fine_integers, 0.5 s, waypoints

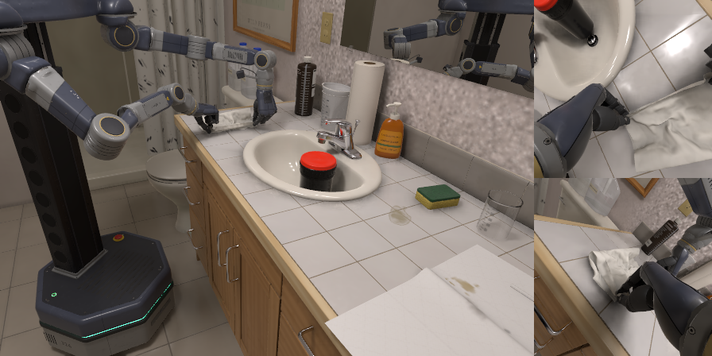R 365 279 816, 10 26 -96, 33 90 28, 0, tips 13 43 124, 16 54 126, 6 45 63, -10 43 56, -22 42 51. L 501 400 824, -45 29 -85, -63 57 53, 0, tips 14 -42 126, 18 -53 126, 7 -45 63, -10 -43 56, -22 -42 51. Camera 967 -859 1324, -27 83 -49, 94 33 3
36460,27872,81594,5350,30145,4282,0,1267,4275,12376,1615,5402,12621,626,4464,6315,-992,4304,5576,-2178,4158,5105,50124,40028,82434,11554,-25114,-6744,0,1370,-4153,12561,1779,-5289,12611,652,-4470,6269,-998,-4256,5581,-2185,-4170,5102

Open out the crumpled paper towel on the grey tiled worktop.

36464,27860,81342,5346,30155,4230,15,1630,5379,12015,1896,3890,12081,626,4466,6305,-1004,4332,5553,-2116,4076,5136,50140,40054,82431,11552,-25115,-6746,1120,1560,-2657,12458,1538,-6746,12589,652,-4426,7038,-989,-4138,6301,-2163,-3913,5654
